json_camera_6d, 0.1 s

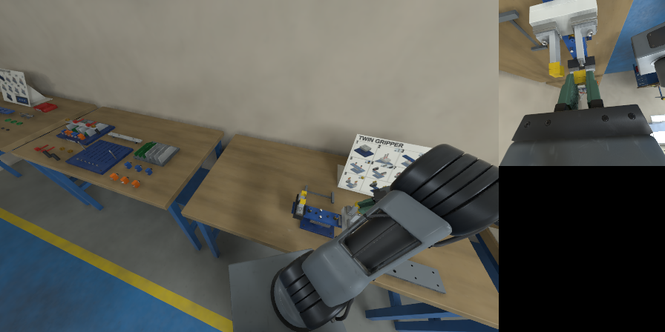R 415 156 601, -56 42 72, -32 69 -65, 16. Base. Head -10 46. Camera 763, 0 -69 -72
{"arm": {"position": [0.415, 0.156, 0.601], "rotation": [0.766, 0.593, 0.247, -0.323, 0.687, -0.651], "gripper": 0.016}, "base": [0.000, 0.000, 0.000], "head": [-0.175, 0.803]}

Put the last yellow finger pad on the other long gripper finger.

{"arm": {"position": [0.416, 0.158, 0.604], "rotation": [0.767, 0.591, 0.249, -0.318, 0.688, -0.652], "gripper": 0.001}, "base": [0.000, 0.000, 0.000], "head": [-0.172, 0.804]}
